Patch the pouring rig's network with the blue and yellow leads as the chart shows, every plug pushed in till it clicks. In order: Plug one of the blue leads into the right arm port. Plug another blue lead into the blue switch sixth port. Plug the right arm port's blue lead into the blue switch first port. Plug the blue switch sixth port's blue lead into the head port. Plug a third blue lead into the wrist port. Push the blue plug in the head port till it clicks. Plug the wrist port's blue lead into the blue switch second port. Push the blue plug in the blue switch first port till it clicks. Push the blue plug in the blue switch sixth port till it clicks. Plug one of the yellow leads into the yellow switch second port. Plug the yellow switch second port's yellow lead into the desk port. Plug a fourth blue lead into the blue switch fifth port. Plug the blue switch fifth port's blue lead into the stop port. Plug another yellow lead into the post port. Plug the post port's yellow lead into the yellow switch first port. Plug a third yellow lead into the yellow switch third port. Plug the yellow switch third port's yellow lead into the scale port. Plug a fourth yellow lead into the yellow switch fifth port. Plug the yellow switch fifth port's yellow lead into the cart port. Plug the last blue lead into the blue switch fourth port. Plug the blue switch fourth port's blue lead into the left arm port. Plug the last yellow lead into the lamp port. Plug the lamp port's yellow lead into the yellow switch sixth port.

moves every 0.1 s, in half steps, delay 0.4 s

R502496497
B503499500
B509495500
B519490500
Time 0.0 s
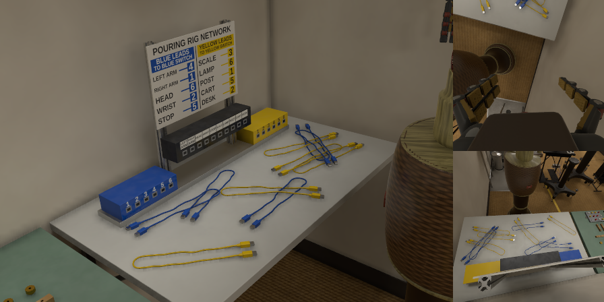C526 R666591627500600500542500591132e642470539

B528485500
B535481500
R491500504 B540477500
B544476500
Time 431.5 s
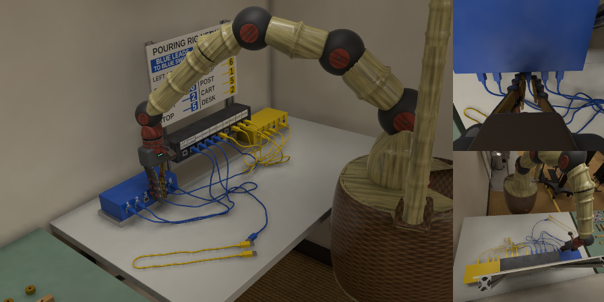C526 R435696586500600499564500577014e515563565

R507494499
R507494499
R507494499501502501500
hold
hold
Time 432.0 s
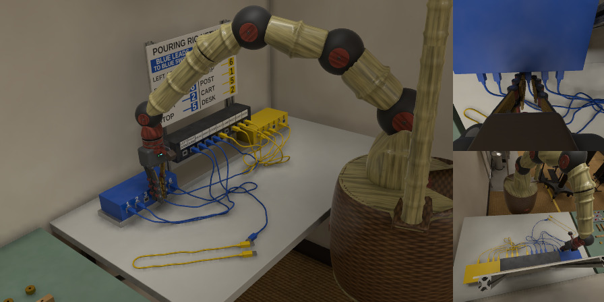C526 R435696586500600500564500577014e515562564

R504494502
R501494504500500500514
R501494504500500500507
hold
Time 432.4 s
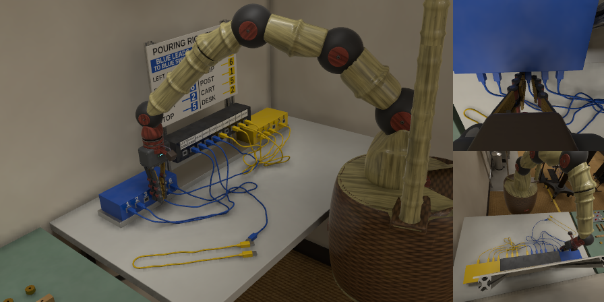C526 R435696586500600500565500576014e516561564

hold
hold
hold
hold
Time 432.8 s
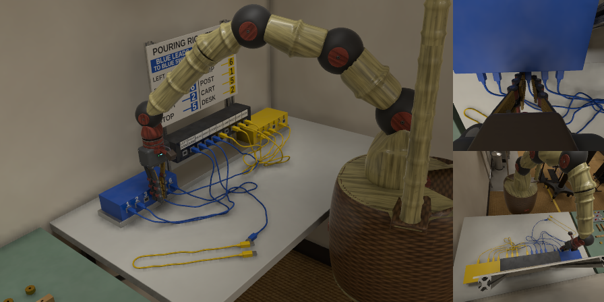C526 R435696586500600500564500577014e516561564

hold
R503496500
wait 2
R504476499
R510456493500498500504
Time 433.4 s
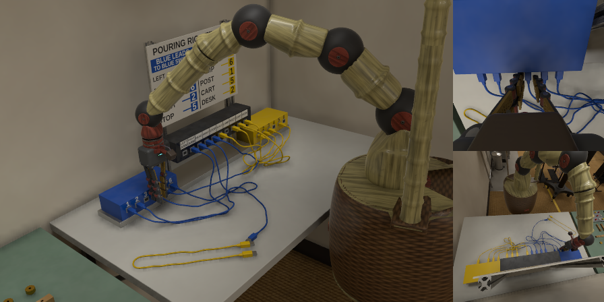C526 R435696586500600500565500576021e516561564

R532444481500490500500
R559450466500480500500
R575464457500468500500
R578478457500462500503
R575492459499460499497
R569496465499460499500
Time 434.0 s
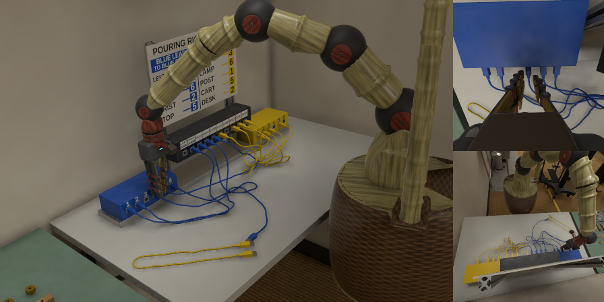C526 R437689585500600500563500578021e519555562

R566500468499460499500
R563500470499460499500
R562500472500460500500
R559500475500460500500
